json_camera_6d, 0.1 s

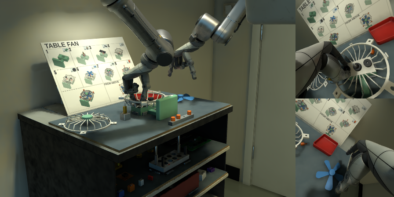R 141 -98 1314, 2 97 25, -73 -16 66, 74, tips 9 -10 133, 17 112 134, 6 47 80, -11 43 71. L -38 4 1133, 3 97 26, 88 10 -47, 6, tips 16 -33 134, 17 -64 135, 7 -47 75, -11 -44 67. Camera 346, -2 -97 -25
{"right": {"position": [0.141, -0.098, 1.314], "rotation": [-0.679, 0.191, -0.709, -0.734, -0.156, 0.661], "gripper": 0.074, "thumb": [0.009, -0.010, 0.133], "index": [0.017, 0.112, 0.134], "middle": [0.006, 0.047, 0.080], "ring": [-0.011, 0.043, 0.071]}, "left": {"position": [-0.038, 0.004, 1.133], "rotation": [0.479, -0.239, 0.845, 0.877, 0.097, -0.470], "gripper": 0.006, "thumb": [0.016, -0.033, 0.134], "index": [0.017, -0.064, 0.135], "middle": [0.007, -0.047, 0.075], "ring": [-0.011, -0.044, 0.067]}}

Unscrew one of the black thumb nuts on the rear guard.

{"right": {"position": [0.141, -0.098, 1.314], "rotation": [-0.679, 0.192, -0.709, -0.734, -0.155, 0.661], "gripper": 0.074, "thumb": [0.009, -0.010, 0.133], "index": [0.017, 0.112, 0.134], "middle": [0.006, 0.047, 0.080], "ring": [-0.011, 0.044, 0.071]}, "left": {"position": [-0.037, 0.004, 1.132], "rotation": [-0.024, -0.253, 0.967, 1.000, -0.025, 0.018], "gripper": 0.000, "thumb": [0.017, -0.051, 0.128], "index": [0.020, -0.049, 0.129], "middle": [0.007, -0.047, 0.072], "ring": [-0.011, -0.044, 0.064]}}
